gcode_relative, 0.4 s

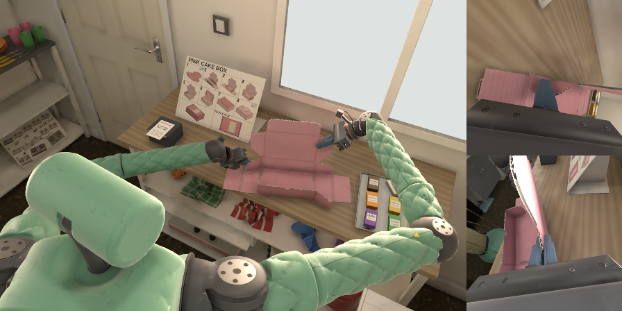R 822 -503 168, 6 77 -64, 100 -8 0, 3. L 820 -221 40, 42 -59 -69, -5 -78 63, 0. Base. Camera -230 -282 1136, 70 8 -71, 10 -99 -1

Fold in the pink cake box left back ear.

T1 G91 G1 X0.0 Y0.0 Z0.0 A0.0 B0.0 C0.0 S0.0
T2 G91 G1 X-31.5 Y-42.3 Z0.7 A8.6 B0.8 C-0.8 S0.0
